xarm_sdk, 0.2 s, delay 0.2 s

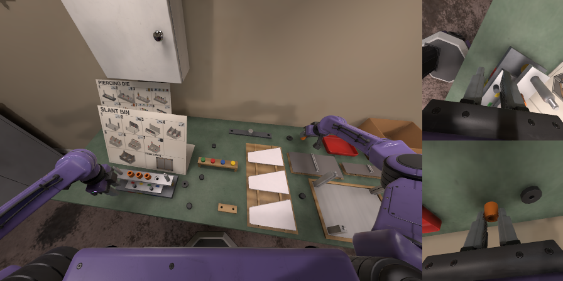R 658 -542 45, 46 -6 -88, 14 99 0, 22. L 329 396 90, 0 0 -100, 98 21 -1, 30. Base. Head 0 52. Camera 126 0 674, 62 0 -79, 0 -100 0
right.set_servo_cartesian([658.3, -542.4, 44.5, -180.0, 28.0, 172.1])
right.set_gripper_position(198)
left.set_servo_cartesian([329.4, 395.6, 89.7, -179.7, 0.2, 102.3])
left.set_gripper_position(268)
base.move(0.0, 0.0, 0.0)
head.move(0.1, 51.9)

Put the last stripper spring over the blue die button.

right.set_servo_cartesian([658.5, -541.5, 67.3, -180.1, 27.9, 172.0])
right.set_gripper_position(0)
left.set_servo_cartesian([329.2, 395.7, 89.8, -179.7, 0.2, 102.3])
